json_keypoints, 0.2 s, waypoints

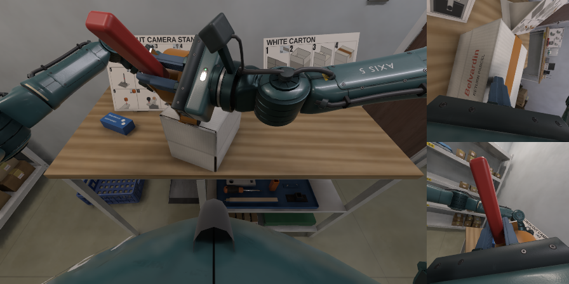R 389 105 1220, 39 92 0, 74 -31 60, 22. L 593 93 1054, 6 -76 -65, -28 -63 72, 0. Base. Head 0 48. Camera 107 0 1356, 67 0 -74, 0 -100 0
{"right": {"points": [342.5, -5.3, 1220.6, 373.5, 111.8, 1207.5, 404.4, 98.9, 1232.7]}, "left": {"points": [586.2, 184.4, 1131.0, 590.3, 86.7, 1060.7, 595.8, 99.3, 1046.3]}, "base": [0.0, 0.0, 0.000], "head": [0.002, 0.839]}

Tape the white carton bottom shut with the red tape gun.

{"right": {"points": [325.0, 2.9, 1215.5, 363.9, 116.6, 1208.5, 378.1, 110.8, 1221.6]}, "left": {"points": [586.9, 182.4, 1127.8, 591.3, 86.4, 1055.2, 596.7, 99.4, 1041.0]}, "base": [-0.1, 0.0, 0.000]}
